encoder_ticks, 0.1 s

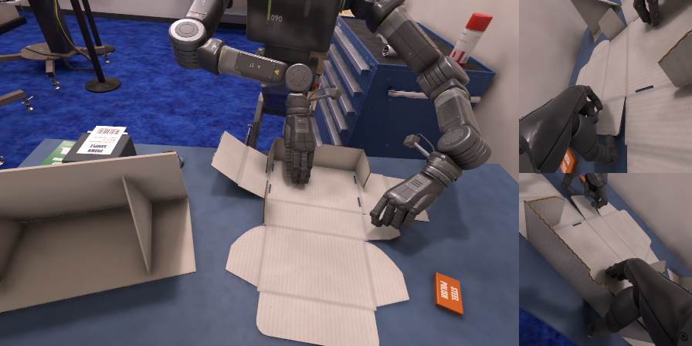R joints 72 4 -94 91 34 -73 76, 445 126 17, 0 0 -100, 94 34 0, 96, tips 15 -8 123, 21 105 125, 4 106 125, -13 107 122, -28 104 102. L joints 49 49 -45 67 93 -52 -64, 588 352 15, 25 2 -97, -55 82 -12, 30, tips 15 -15 107, 16 -77 107, 6 -44 74, -10 -40 66, -21 -39 59. Torso joints 301. Base. Camera 1017 109 503, -72 -11 -69, -23 97 8
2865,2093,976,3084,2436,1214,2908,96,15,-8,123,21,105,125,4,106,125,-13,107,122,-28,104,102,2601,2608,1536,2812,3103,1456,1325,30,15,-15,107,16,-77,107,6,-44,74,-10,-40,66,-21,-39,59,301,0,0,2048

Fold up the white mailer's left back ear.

2855,2089,975,3057,2484,1217,2884,84,15,-7,123,21,107,124,5,79,128,-13,107,122,-28,103,103,2615,2612,1533,2837,3090,1446,1362,28,18,-17,106,16,-77,107,6,-44,75,-10,-40,67,-21,-39,59,300,0,0,2048
